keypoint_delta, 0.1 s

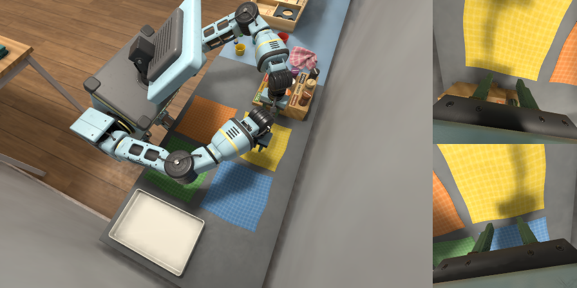R 126 818 394, 0 100 0, 89 0 -46, 49. L 214 819 568, 0 100 0, -89 0 46, 50. Base. Camera 927, -4 89 45, 100 4 0

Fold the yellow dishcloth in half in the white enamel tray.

R499524500 L501524499500500500500500500
